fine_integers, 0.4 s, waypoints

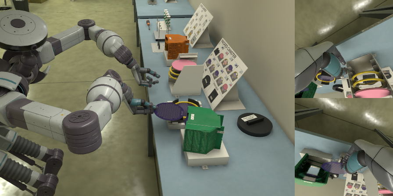R 744 -118 134, 97 -24 -10, -5 20 -98, 0, tips 22 50 152, 25 65 154, 9 55 79. L 793 220 105, 98 -1 -22, 22 19 96, 3, tips 21 -41 153, 24 -75 155, 9 -54 93. Base. Camera 625 -1221 933, 7 83 -55, 100 -8 0
74384,-11763,13415,-9923,15306,-12008,0,2153,5006,15235,2520,6527,15442,875,5533,7881,79309,22008,10545,12173,14598,9554,313,2102,-4116,15299,2390,-7509,15526,894,-5431,9323,0,0,0

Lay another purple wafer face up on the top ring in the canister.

80738,-5347,14416,-11628,15351,-10369,0,2351,6223,14783,2775,5260,14896,877,5542,7882,79071,26710,10979,11626,13817,10034,263,2098,-4125,15299,2391,-7504,15527,895,-5432,9335,-13,-10,-3
